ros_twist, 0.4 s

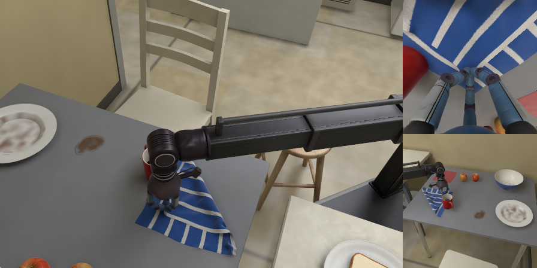R 930 -190 29, 0 0 -100, 54 84 0, 0, tips 0 -4 148, 4 5 149, -10 6 147. Camera 1090 312 897, -31 -60 -73, -91 41 5

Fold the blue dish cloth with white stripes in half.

twist: {linear: {x: 0.000, y: 0.000, z: 0.022}, angular: {x: 0.00, y: 0.00, z: 0.00}}
gripper: {position: 0.013}
thumb: {thumb_x: 0.000, thumb_y: 0.000, thumb_z: 0.000}
index: {index_x: 0.000, index_y: 0.000, index_z: 0.000}
middle: {middle_x: 0.000, middle_y: 0.000, middle_z: 0.000}
